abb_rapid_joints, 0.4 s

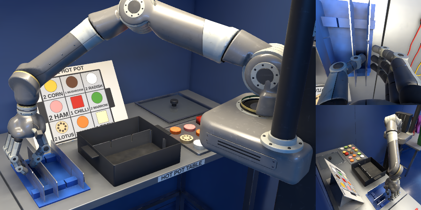R joints -15 68 27 66 -42 56 -49, 667 371 79, 2 10 -99, 21 97 10, 14, tips 0 -20 176, 30 18 179, 0 17 178, -30 18 178. Torso joints 925. Base. Camera -329 878 725, 61 -70 -38, -75 -67 3
MoveAbsJ [-15.3,68.0,26.8,65.7,-42.1,56.3,-49.4], vmax, fine, tool0;
g_MoveTo 13.6;
Set_thumb [0.0,-19.8,175.6];
Set_index [30.3,18.2,178.6];
Set_middle [0.0,17.1,177.5];
Set_ring [-30.3,17.8,177.9];
Set_torso [924.9];
Set_base [0.0,0.0,0.0];

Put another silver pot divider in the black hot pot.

MoveAbsJ [-15.4,68.9,26.5,65.2,-42.1,55.4,-49.2], vmax, fine, tool0;
Set_thumb [0.0,-20.5,175.3];
Set_index [30.3,18.3,178.5];
Set_middle [0.0,17.6,177.5];
Set_ring [-30.3,18.3,177.9];
